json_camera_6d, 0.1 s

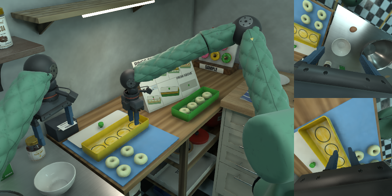R -61 104 1159, 5 87 48, 63 35 -69, 32. L -287 104 798, 4 88 48, -48 44 -76, 110. Base. Camera 759, -4 -88 -48
{"right": {"position": [-0.061, 0.104, 1.159], "rotation": [0.776, -0.336, 0.534, 0.629, 0.349, -0.694], "gripper": 0.032}, "left": {"position": [-0.287, 0.104, 0.798], "rotation": [0.875, 0.199, -0.441, -0.482, 0.435, -0.760], "gripper": 0.110}, "base": [0.000, 0.000, 0.000]}

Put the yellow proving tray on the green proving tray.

{"right": {"position": [-0.085, 0.118, 1.145], "rotation": [0.724, -0.355, 0.591, 0.688, 0.324, -0.649], "gripper": 0.032}, "left": {"position": [-0.287, 0.104, 0.797], "rotation": [0.875, 0.200, -0.441, -0.482, 0.436, -0.760], "gripper": 0.110}, "base": [0.000, 0.000, 0.000]}
